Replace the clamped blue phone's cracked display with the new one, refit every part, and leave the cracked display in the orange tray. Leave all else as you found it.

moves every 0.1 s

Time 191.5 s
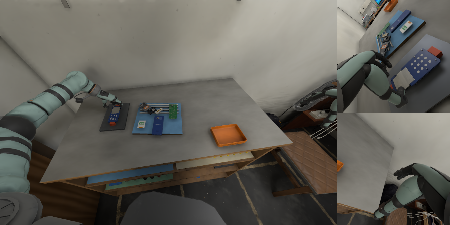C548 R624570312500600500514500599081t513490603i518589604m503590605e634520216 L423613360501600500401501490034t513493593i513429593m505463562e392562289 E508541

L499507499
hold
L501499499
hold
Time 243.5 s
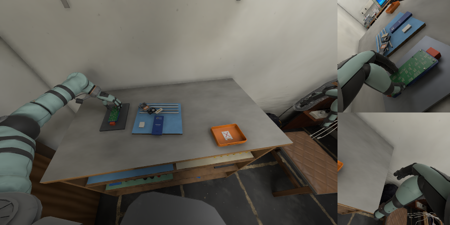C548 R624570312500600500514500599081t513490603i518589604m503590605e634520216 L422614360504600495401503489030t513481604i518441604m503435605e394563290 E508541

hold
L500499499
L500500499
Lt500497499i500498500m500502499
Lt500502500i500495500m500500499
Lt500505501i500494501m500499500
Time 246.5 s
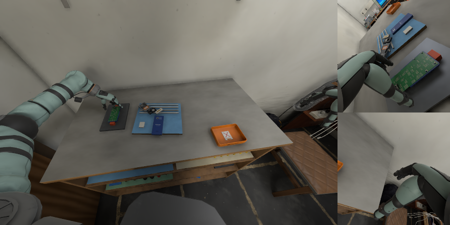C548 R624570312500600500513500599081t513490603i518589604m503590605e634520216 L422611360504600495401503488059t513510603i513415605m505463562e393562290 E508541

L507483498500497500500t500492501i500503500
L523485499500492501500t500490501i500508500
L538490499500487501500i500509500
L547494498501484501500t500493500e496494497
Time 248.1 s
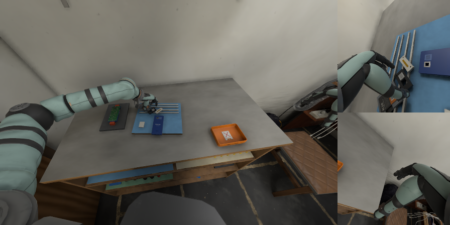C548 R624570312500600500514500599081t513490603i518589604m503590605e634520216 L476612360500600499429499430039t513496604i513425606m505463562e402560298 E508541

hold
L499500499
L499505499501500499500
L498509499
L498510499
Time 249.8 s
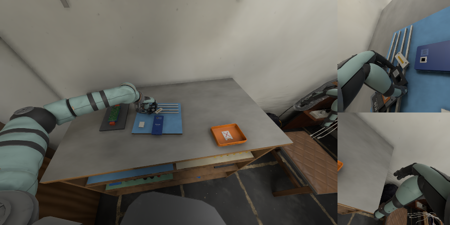C548 R624570312500600500513500599081t513490603i518589604m503590605e634520216 L476617360501600500429500430029t512489604i513431606m505463562e402563298 E508541

Lt501493499i501508499m500500497
L499497499t501491499i501509499
L499492500t500491499m500500497
L499486500i500508499
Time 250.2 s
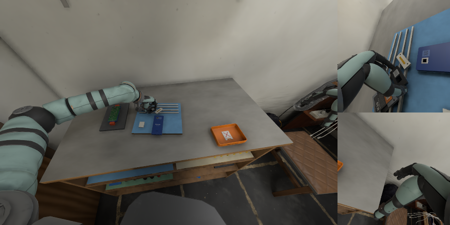C548 R624570312500600500513500599081t513490603i518589604m503590605e634520216 L476615360501600500429500430028t513489604i513433605m505463558e402562298 E508541

L497477499500501500500m500500497
L492471499500503500500
L476479501500509500500
L459490504500514500500m500500498
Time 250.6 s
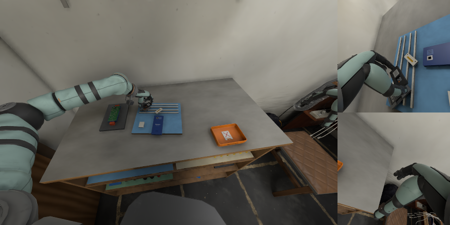C548 R624570312500600500513500599081t513490603i518589604m503590605e633520216 L468606360500600500422500437028t513489604i513433605m505463556e398557296 E508541

L451496505500517500500
L449498504500518500500
L449499504500518500500m500500498
L450499504500518500500
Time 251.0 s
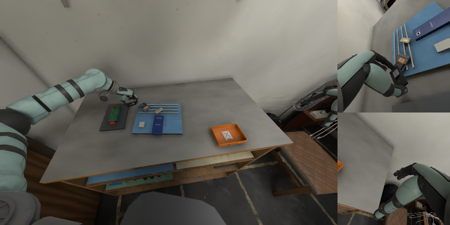C548 R624570312500600500513500599081t513490603i518589604m503590605e634520216 L446606362501600500408500460028t513489604i513433605m505463554e392557290 E508541

L450499504500518500500
L452500504501518500500
L457505504500516501500
L464510503500513501500
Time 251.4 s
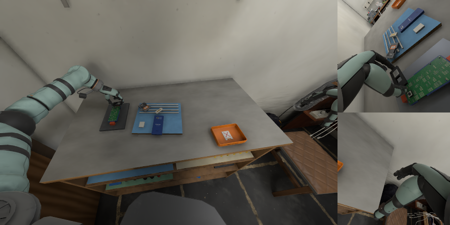C548 R624570312500600500513500599081t513490603i518589604m503590605e634520216 L426607364501600500401501484028t513489604i513433605m505463553e393559291 E508541

L479513501500508501500
L493514500
L498508499
hold
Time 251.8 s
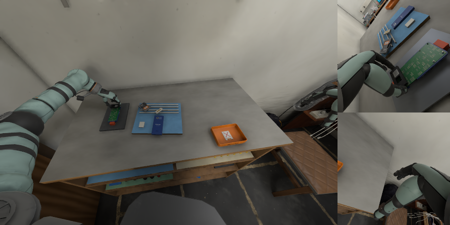C548 R624570312500600500513500599081t513490603i518589604m503590605e634520216 L422612365501600500401501489028t513489604i513433605m505463553e396562293 E508541

hold
hold
L501500500500501501500
L502502500499502501500
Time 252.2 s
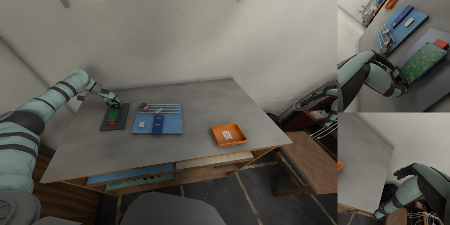C548 R624570312500600500514500599081t513490603i518589604m503590605e634520216 L422613365500600500400500490028t513489604i513433605m505463553e396562293 E508541

L501502500
L501502499
L500502499
L500501499
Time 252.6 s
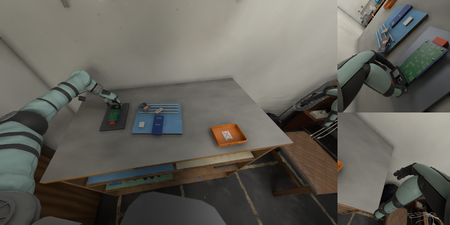C548 R624570312500600500513500599081t513490603i518589604m503590605e634520216 L422614365500600499400500491028t513489604i513433605m505463553e398563294 E508541

L500500499
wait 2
Lt500495500i500504500
Lt500499500i500499500
Lt500501500
Lt500502500i500498500
Lt500502500i500498500
Lt500503500i500497500
Lt500506500i500495500m500501503
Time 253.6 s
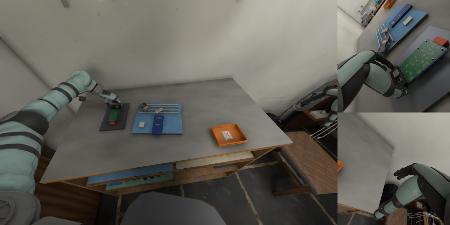C548 R624570312500600500513500599081t513490603i518589604m503590605e634520216 L422615365500600499400500491033t512492604i512429605m505463553e398563294 E508541

Lt500505500m500500505
Lm500499506
Lm500500505
L500495498m500500504
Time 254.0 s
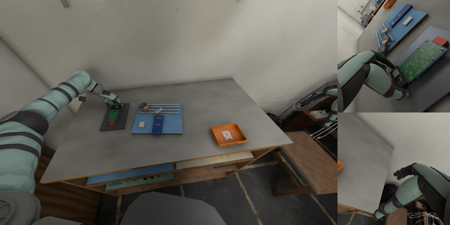C548 R624570312500600500513500599081t513490603i518589604m503590605e634520216 L422615365500600499400500491039t512496605i512426605m505463559e398563294 E508541

L501489499
L508487500m500500502
L518492501501500500500
L522497502501499500500
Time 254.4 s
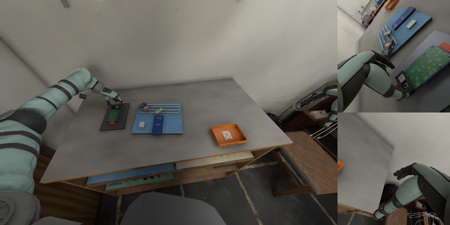C548 R624570312500600500514500599081t513490603i518589604m503590605e634520216 L426611366500600500400499491040t513497604i512425605m505463562e398561294 E508541

L519499501
L512500500
L504502500
L500505499e503500502
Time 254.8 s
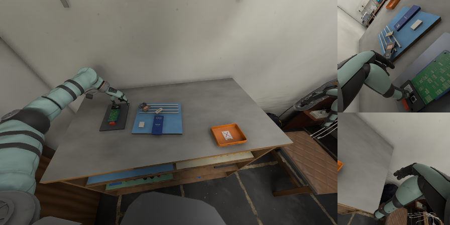C548 R624570312500600500513500599081t513490603i518589604m503590605e634520216 L431612366499600500401499490040t513497604i512425605m505463562e399562295 E508541

L500508498
L499510498
L498512499
L497512500t502497501
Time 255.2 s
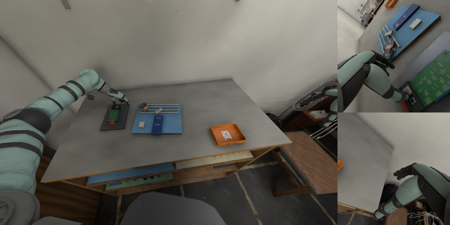C548 R624570313500600501514499599081t513490603i518589604m503590605e633521218 L431613367498600501401498490042t510499604i512425605m505463562e399562297 E508541

L497512501t503496501
L497509500t503495501
L496505499t503494501
L496501499t503494501
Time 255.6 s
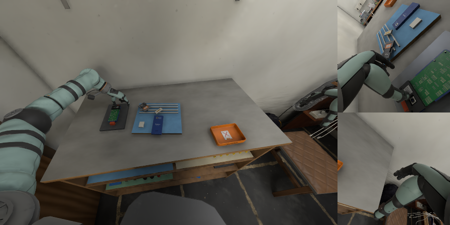C548 R624570313500600500513500599081t513490603i518589604m503590605e633521217 L431613367497600500401497490041t512498604i512425605m505463562e399562297 E508541

L498496499t503494501
L499493498
L499490498t501497500
L500491498t499502500
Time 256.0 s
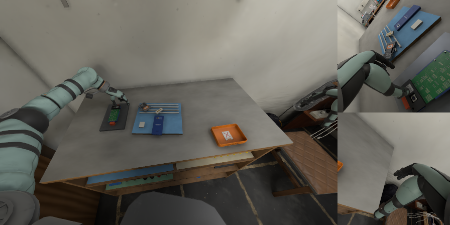C548 R624570312500600500513500599081t513490603i518589604m503590605e634520216 L432611366499600500401499490036t515493605i512425605m505463562e399561295 E508541

hold
hold
Lt499502499
hold
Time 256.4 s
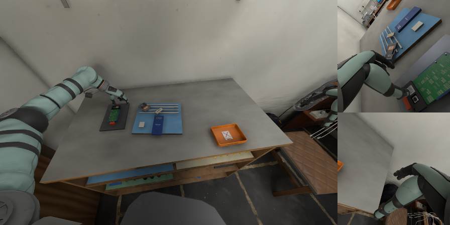C548 R624570312500600500514500599081t513490603i518589604m503590605e634520216 L432610367500600500401500490038t513496605i512425605m505463562e398561295 E508541

L501494498
L505487498500498500500
L516486496500494500500
L532492494500488500500
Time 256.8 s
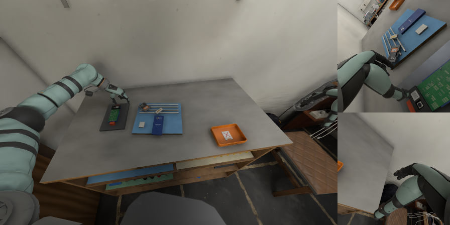C548 R624570312500600500513500599081t513490603i518589604m503590605e634520216 L435606366499600500401499486039t513497604i512425605m505463562e397559294 E508541

L544496493500484500500
L549498492500483499500
L550498492501482499500
L550499492501482499500e508494508
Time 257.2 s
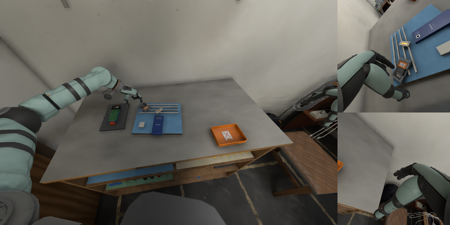C548 R624570312500600500514500599081t513490603i518589604m503590605e634520216 L456606363499600500408499460039t513497604i512425605m505463562e396558294 E508541

L551499492500482499500
L551498491500482499500
L547501492500484499500
L541505493500485499500
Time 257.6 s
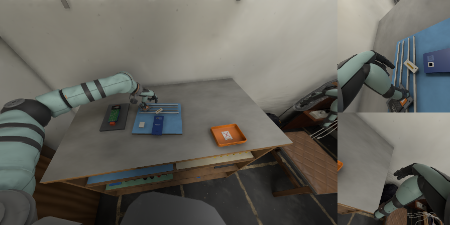C548 R624570312500600500514500599081t513490603i518589604m503590605e634520216 L478606361500600500422500438039t513497604i512425605m505463562e403556300 E508541

L529510495500489500500
L514513497500495500500
L503511498
hold
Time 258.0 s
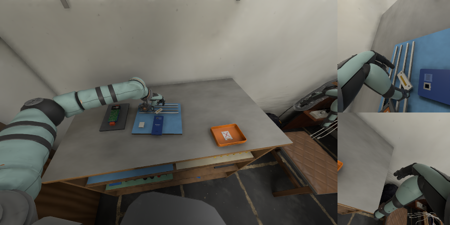C548 R624570312500600500514500599081t513490603i518589604m503590605e633520216 L486612359500600500428499430039t513497604i512425605m505463562e408559303 E508541

hold
hold
hold
L499505499
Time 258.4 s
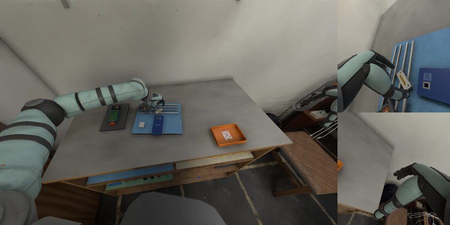C548 R624570312500600500514500599081t513490603i518589604m503590605e634520216 L486612360500600500428500430039t513497604i512425605m505463562e408559303 E508541

L499511499501499500500
L499511499
L499508499
hold
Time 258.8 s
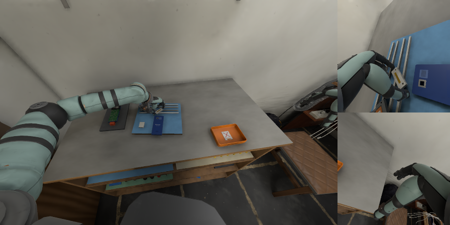C548 R624570312500600500513500599081t513490603i518589604m503590605e634520216 L486617359500600500429500430039t513497604i512425605m505463562e409562302 E508541

L500500499
Lt500496500i500503500
Lt500494500i500505500
Lt500494500i500505500
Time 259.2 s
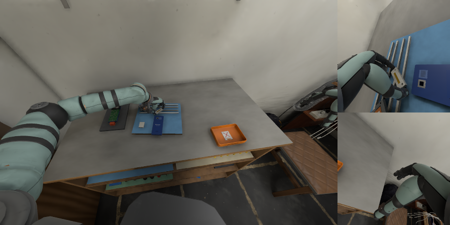C548 R624570312500600500514500599081t513490603i518589604m503590605e634520216 L486617360500600500429500430034t513493604i512429605m505463562e409562302 E508541

Lt500495500i500505500
Lt500496500i500505500
Lt500496500i500505500
Lt500498500i500503500
Lt501493500i501506500m500500498
L499497499t501491499i501508499m500500497
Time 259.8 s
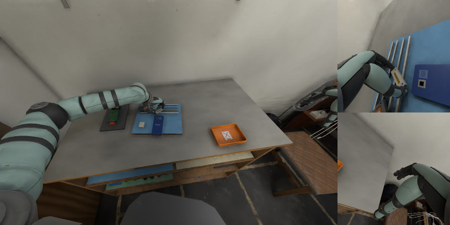C548 R624570312500600500513500599081t513490603i518589604m503590605e634520216 L486617360500600500429500430029t513490604i513433605m505463561e409562302 E508541

L499492499t501490499i501509499
L499486499m500500497
L497478499500501499500
L492473497500502499500m500500497
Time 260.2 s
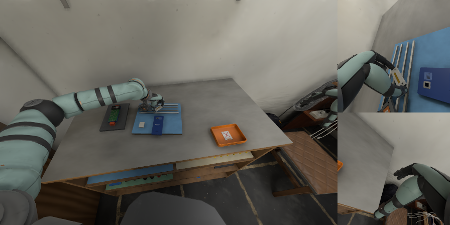C548 R624570312500600500513500599081t513490603i518589604m503590605e634520216 L485610359500600501428501430028t513489604i513433605m505463558e408559302 E508541

L477479493500507500500
L462489489499512500500
L453495486499514500500m500500498
L450499486500515500500
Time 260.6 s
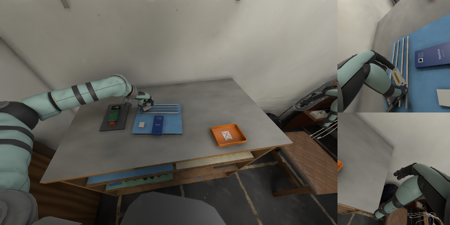C548 R624570312500600500513500599081t513490603i518589604m503590605e634520216 L469606355500600500417500444028t513489604i513433605m505463555e397554295 E508541

L450500486500515500500
L450500486499515500500m500500498
L451499486499515500500
L451499486499516501500
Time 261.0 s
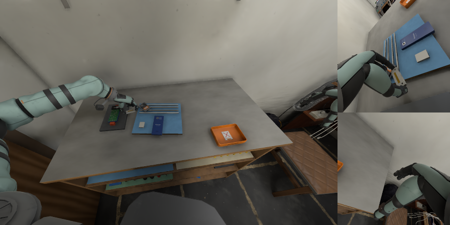C548 R624570312500600500513500599081t513490603i518589604m503590605e634520216 L447606349500600500406500465028t513489604i513433605m505463553e386552284 E508541

L450500486500516501500m500499499
L451501486500515500500
L457505487499513500500
L466511490499510500500
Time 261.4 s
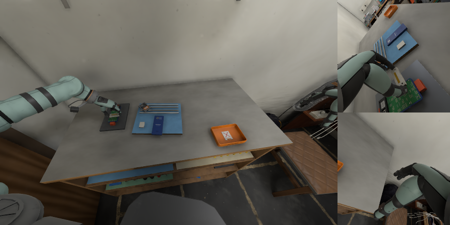C548 R624570313500600500513500599081t513490603i518589604m503590605e634520216 L428608343500600500401500485028t513489604i513433605m505462553e380551276 E508541

L479514494499506501500
L492513497
L498508498500501501500
hold
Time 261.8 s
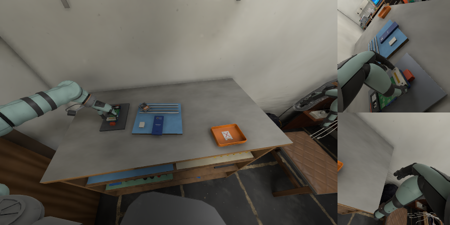C548 R624570313500600500513500599081t513490603i518589604m503590605e634520216 L424613342499600500401499489028t513489604i513433605m505462553e380553274 E508541

hold
hold
L500499500499500499500
L501501501
L501502500499500500500
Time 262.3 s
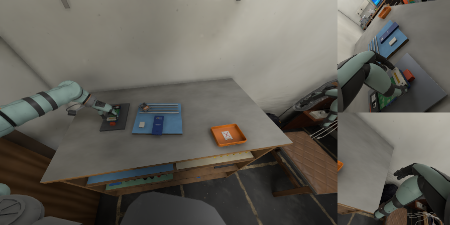C548 R624570313500600500514500599081t513490603i518589604m503590605e634520216 L425613342500600499401500489028t513489604i513433605m505462553e380554275 E508541

L500502499
L499502499
L500502499
hold
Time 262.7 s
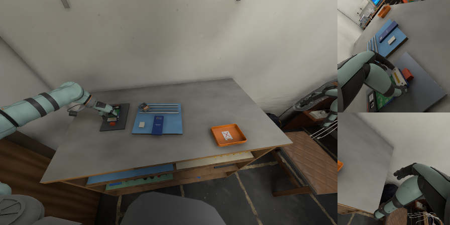C548 R624570313500600500513500599081t513490603i518589604m503590605e634520216 L424615342500600498401500489029t513489604i513433605m505462553e381555276 E508541

L500499499
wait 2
Lt500496500i500504500
Lt500499500i500500501
Lt500501500i500499500
Lt500502500i500499500
Lt500502500i500498500
Lt500503500i500497500
Lt500506500i500494500m500501504
Lt500505500m500500505
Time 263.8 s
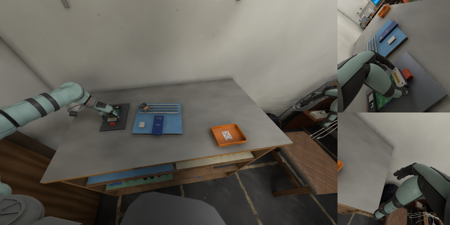C548 R624570313500600500513500599081t513490603i518589604m503590605e634520216 L424615342500600498401500489035t513493604i512428606m505463554e381555276 E508541

Lt500503500m500500505
Lm500500505
L500495499m500500504
L500489499m500501504
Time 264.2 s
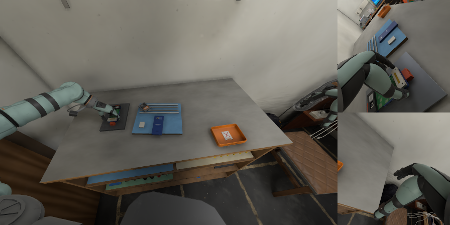C548 R624570313500600500514500599081t513490603i518589604m503590605e634520216 L425614342500600498401500489040t513497604i512425606m505463560e381555276 E508541

L506488500
L517493501501500500500m500500501
L521497501e504499507
L517498501502500500500
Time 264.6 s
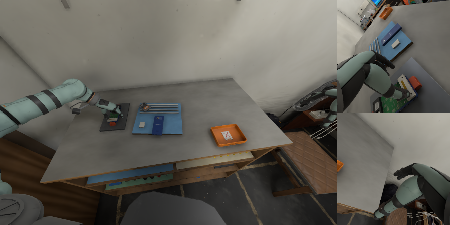C548 R624570312500600500514500599081t513490603i518589604m503590605e634520216 L430611343500600499401500489040t513497604i512425606m505463562e382553277 E508541

L511499500
L504502499
L501505498
L500508498
